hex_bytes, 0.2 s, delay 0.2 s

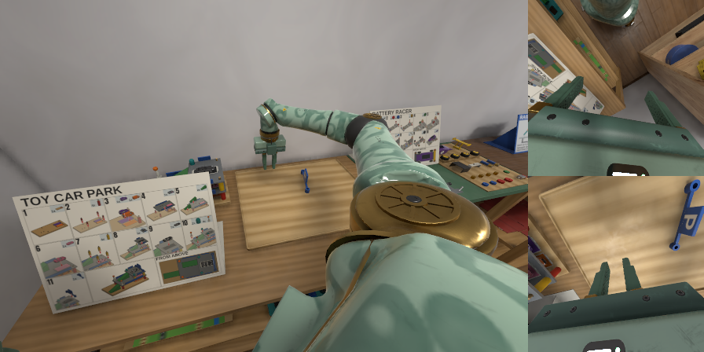R 21 406 576, 1 100 0, 98 -1 17, 24. L -320 280 -24, 1 100 0, -58 1 -81, 110. Base. Head -54 39. Camera 543, 0 62 78, 100 0 0

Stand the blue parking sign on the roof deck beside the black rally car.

893AB88958027FA8AEC7C800800800800800800000800800800800800
